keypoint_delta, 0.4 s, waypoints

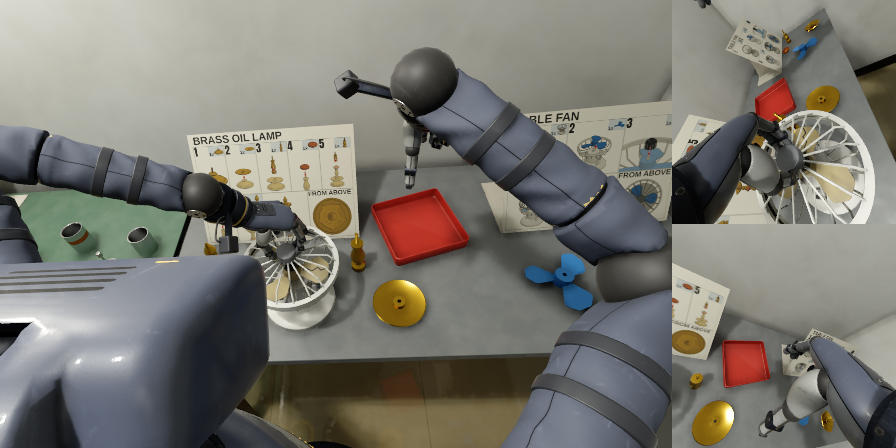R 104 424 495, 0 100 0, 38 0 92, 96, tips 15 -12 123, 23 106 124, 6 106 125, -10 40 66, -22 39 60. L -155 618 463, 0 100 0, -92 0 -38, 32, tips 15 -22 125, 24 -69 126, 5 -68 125, -9 -40 61, -21 -40 55. Camera 820, -6 76 65, 100 8 0

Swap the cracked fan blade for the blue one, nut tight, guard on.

R500500499499499501499499501t500500500i499500500m500500500r500500500l500500500 L500460499514501505487501494t503466488i498520494m500517493r500500496l500499498
